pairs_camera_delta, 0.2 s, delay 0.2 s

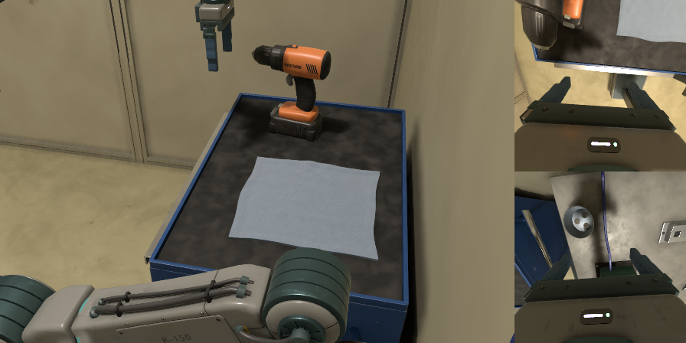R 44 281 578, 0 81 58, -22 57 -79, 110. L -82 -259 1154, 3 84 55, -20 54 -82, 110. Camera 770, 0 -81 -59

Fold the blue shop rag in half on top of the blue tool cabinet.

R: position x=+0 y=+0 z=+0 rotation rx=+0.0 ry=+0.1 rz=+0.0 | L: position x=+9 y=+21 z=-19 rotation rx=-1.1 ry=+0.9 rz=-1.1
